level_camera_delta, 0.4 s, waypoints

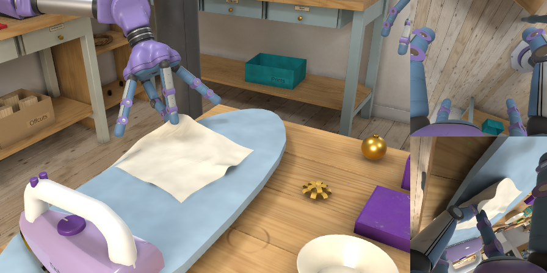R -93 448 914, 34 82 -47, 50 -58 -65, 0, tips 0 -10 181, 132 0 169, 0 5 182, -132 0 169. L 562 358 1144, 0 100 0, -76 0 -65, 195, tips 0 110 179, 110 0 179, 0 -110 179, -110 0 179. Camera 551, -2 48 88, 100 4 0

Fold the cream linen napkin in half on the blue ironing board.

R511483465518509510500t500509496i500500500m500489495r500500500 L500500500
